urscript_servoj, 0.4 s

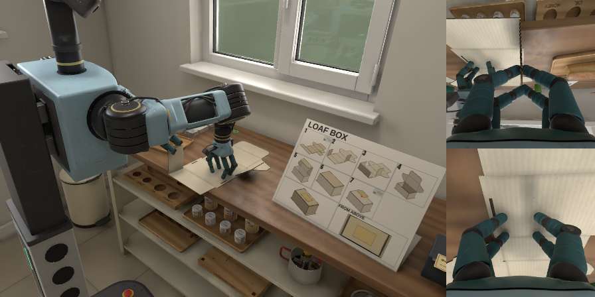R joints 92 9 -125 72 104 -58 -36, 507 -49 18, 0 0 -100, -6 100 0, 41, tips 18 -28 131, 19 29 131, -19 29 131, -19 -28 131. L joints 61 36 -92 135 25 -99 8, 388 78 105, 58 3 -82, -6 100 0, 0, tips 19 7 127, 19 -5 127, -19 1 122, -19 6 127. Torso joints 702. Base. Camera -220 -857 718, 59 65 -48, 75 -66 2
servoj([1.6023, 0.1617, -2.1791, 1.2518, 1.8238, -1.0124, -0.6216]) # right
rq_move(162) # right
set_thumb([0.018, -0.028, 0.131]) # right
set_index([0.019, 0.029, 0.131]) # right
set_middle([-0.019, 0.029, 0.131]) # right
set_ring([-0.019, -0.028, 0.131]) # right
servoj([1.0685, 0.6314, -1.6090, 2.3483, 0.4361, -1.7226, 0.1345]) # left
rq_move(255) # left
set_thumb([0.019, 0.007, 0.127]) # left
set_index([0.019, -0.005, 0.127]) # left
set_middle([-0.019, 0.001, 0.122]) # left
set_ring([-0.019, 0.006, 0.127]) # left
set_torso([0.702])
set_base([0.000, 0.000, 0.0000])

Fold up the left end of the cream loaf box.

servoj([1.5868, 0.1497, -2.1902, 1.2365, 1.8123, -0.9991, -0.6107]) # right
rq_move(148) # right
set_thumb([0.019, -0.029, 0.131]) # right
set_index([0.019, 0.034, 0.133]) # right
set_middle([-0.019, 0.032, 0.132]) # right
set_ring([-0.019, -0.029, 0.131]) # right
servoj([1.0887, 0.6270, -1.5274, 2.2851, 0.5789, -1.6977, 0.0808]) # left
set_thumb([0.019, -0.014, 0.113]) # left
set_index([0.019, 0.026, 0.102]) # left
set_middle([-0.019, 0.024, 0.106]) # left
set_ring([-0.019, -0.025, 0.103]) # left
